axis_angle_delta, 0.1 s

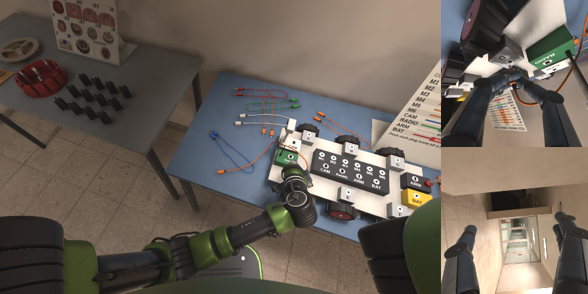R 107 -913 1271, 5 -100 3, 0 3 100, 126, tips 0 -75 146, 12 74 147, -12 74 147. L 385 -299 950, 42 -52 -74, 89 39 23, 0, tips 0 10 144, 12 2 143, -12 -14 147. Base. Head -1 60. Camera 98 -6 1647, 50 -1 -87, -3 -100 0

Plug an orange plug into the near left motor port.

right position: 0.0 0.0 0.0; thumb: 0.0 0.0 0.0; index: 0.0 0.0 0.0; middle: 0.0 0.0 0.0
left position: 0.0 -0.1 -0.5; rotation: -0.26 -0.97 0.00 4.1; thumb: 0.0 -0.7 -0.3; index: 0.0 0.0 0.0; middle: 0.0 1.5 -0.6
base: 0.0 0.0 0.0
